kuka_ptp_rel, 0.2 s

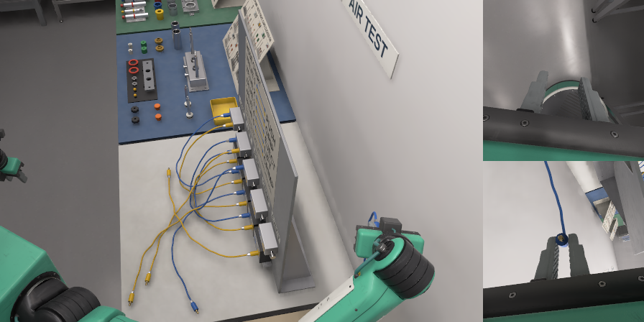R joints 148 81 -99 56 -75 98 -37, 476 -763 571, 72 27 -65, -35 94 0, 14. L joints 99 82 -104 143 71 -83 83, 395 346 163, 25 9 -96, 34 -94 0, 40. Torso joints 669. Base. Camera -95 -759 1355, 58 31 -76, 47 -88 0

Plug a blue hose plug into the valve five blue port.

R: PTP_REL {A1 1.35, A2 -0.78, A3 1.52, A4 0.56, A5 -1.15, A6 1.88, A7 2.18}
R: GRIP(0.4)
